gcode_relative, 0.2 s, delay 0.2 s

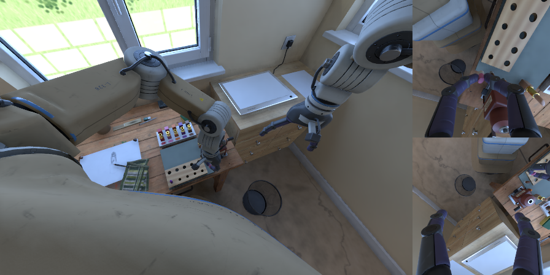R 390 -125 298, 0 0 -100, 0 100 0, 126, tips 0 -74 146, 0 74 147. L 296 94 90, 1 0 -100, 38 93 0, 7, tips 0 12 146, 0 -12 147. Base. Camera 83 25 672, 50 20 -84, 37 -93 0

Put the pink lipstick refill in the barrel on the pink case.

T1 G91 G1 X0.0 Y1.1 Z0.1
T2 G91 G1 X6.6 Y31.1 Z3.8 A0.3 B0.0 C-2.9 S0.0
